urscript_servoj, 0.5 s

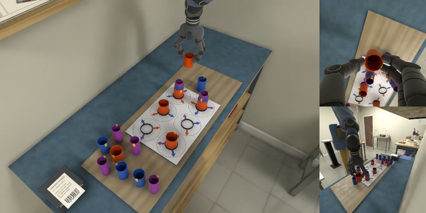R joints -7 133 -60 91 -20 41 -55, 317 -1017 186, -1 -1 -100, -88 47 0, 41, tips 0 -32 176, 15 33 178, -15 31 178. Torso joints 705. Camera 583 -109 887, -9 -65 -76, -99 13 0
servoj([-0.1309, 2.3154, -1.0555, 1.5817, -0.3445, 0.7088, -0.9612])
rq_move(186)
set_thumb([0.000, -0.032, 0.176])
set_index([0.015, 0.033, 0.178])
set_middle([-0.015, 0.031, 0.178])
set_torso([0.705])

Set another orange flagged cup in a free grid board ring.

servoj([-0.2116, 2.4065, -0.8999, 1.7328, -0.3238, 0.6541, -1.0234])
rq_move(211)
set_thumb([0.000, -0.024, 0.174])
set_index([0.015, 0.025, 0.176])
set_middle([-0.015, 0.026, 0.176])
set_torso([0.704])
